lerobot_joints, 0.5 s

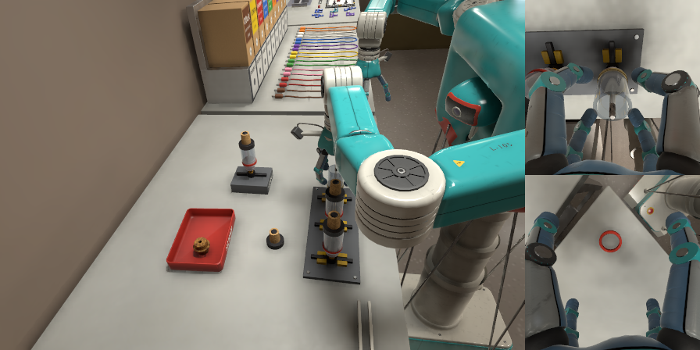R joints 67 78 -61 140 92 -87 -11, 307 -270 95, 0 0 -100, 4 100 0, 126, tips 0 -73 123, 72 0 123, 0 72 123, -72 0 123. L joints 78 41 -66 110 -93 95 36, 396 107 92, 0 0 -100, 66 -75 0, 57, tips 0 35 123, 35 0 124, 0 -35 123, -35 0 123. Torso joints 453. Base. Camera 425 689 564, 19 -76 -63, -98 -16 -10
{"right_j1.pos": 67.2, "right_j2.pos": 78.1, "right_j3.pos": -61.1, "right_j4.pos": 139.7, "right_j5.pos": 92.3, "right_j6.pos": -86.7, "right_j7.pos": -11.5, "right_grip.pos": 100, "right_thumb_x.pos": 0.0, "right_thumb_y.pos": -72.6, "right_thumb_z.pos": 123.2, "right_index_x.pos": 72.4, "right_index_y.pos": 0.0, "right_index_z.pos": 123.3, "right_middle_x.pos": 0.0, "right_middle_y.pos": 72.4, "right_middle_z.pos": 123.3, "right_ring_x.pos": -72.4, "right_ring_y.pos": 0.0, "right_ring_z.pos": 123.3, "left_j1.pos": 78.3, "left_j2.pos": 40.9, "left_j3.pos": -65.6, "left_j4.pos": 110.5, "left_j5.pos": -93.1, "left_j6.pos": 94.9, "left_j7.pos": 35.6, "left_grip.pos": 45, "left_thumb_x.pos": 0.0, "left_thumb_y.pos": 34.9, "left_thumb_z.pos": 123.2, "left_index_x.pos": 35.4, "left_index_y.pos": 0.0, "left_index_z.pos": 123.5, "left_middle_x.pos": 0.0, "left_middle_y.pos": -35.0, "left_middle_z.pos": 122.9, "left_ring_x.pos": -35.3, "left_ring_y.pos": 0.0, "left_ring_z.pos": 123.3, "t1.pos": 453.2, "forward.pos": 0.0, "left.pos": 0.0, "turn_left.pos": 0.0}

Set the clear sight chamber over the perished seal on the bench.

{"right_j1.pos": 67.2, "right_j2.pos": 78.1, "right_j3.pos": -61.1, "right_j4.pos": 139.7, "right_j5.pos": 92.3, "right_j6.pos": -86.7, "right_j7.pos": -11.5, "right_grip.pos": 100, "right_thumb_x.pos": 0.0, "right_thumb_y.pos": -72.5, "right_thumb_z.pos": 123.2, "right_index_x.pos": 72.3, "right_index_y.pos": 0.0, "right_index_z.pos": 123.3, "right_middle_x.pos": 0.0, "right_middle_y.pos": 72.3, "right_middle_z.pos": 123.3, "right_ring_x.pos": -72.3, "right_ring_y.pos": 0.0, "right_ring_z.pos": 123.3, "left_j1.pos": 78.2, "left_j2.pos": 40.8, "left_j3.pos": -65.7, "left_j4.pos": 110.4, "left_j5.pos": -93.3, "left_j6.pos": 94.7, "left_j7.pos": 35.6, "left_grip.pos": 27, "left_thumb_x.pos": 0.0, "left_thumb_y.pos": 22.4, "left_thumb_z.pos": 123.2, "left_index_x.pos": 21.9, "left_index_y.pos": 0.0, "left_index_z.pos": 123.5, "left_middle_x.pos": 0.0, "left_middle_y.pos": -23.0, "left_middle_z.pos": 122.9, "left_ring_x.pos": -22.9, "left_ring_y.pos": 0.0, "left_ring_z.pos": 123.3, "t1.pos": 453.2, "forward.pos": 0.3, "left.pos": 0.0, "turn_left.pos": 0.0}
